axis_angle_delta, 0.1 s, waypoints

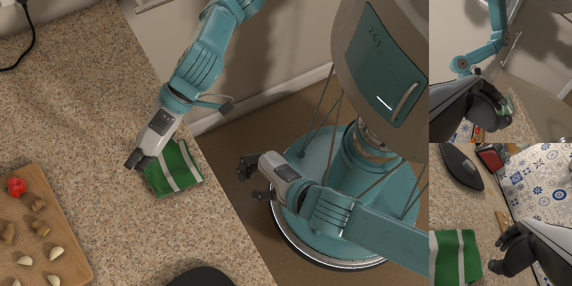R 620 -67 971, 26 -18 -95, 84 53 13, 29, tips 15 25 124, 21 69 125, 4 69 125. L 469 86 993, 33 -26 -91, 3 96 -26, 21, tips 15 -29 124, 21 -64 126, 4 -65 126. Camera 788 434 2094, -24 -37 -90, -88 47 4

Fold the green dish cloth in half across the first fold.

right position: -0.1 -0.6 -0.2; rotation: 0.66 0.55 -0.51 8.8; gripper: 2.9; thumb: 0.0 0.0 0.0; index: 0.0 0.0 0.0
left position: 0.0 0.0 0.0; gripper: 2.0; thumb: 0.0 0.0 0.0; index: 0.0 -0.1 0.0; middle: 0.0 0.0 0.0
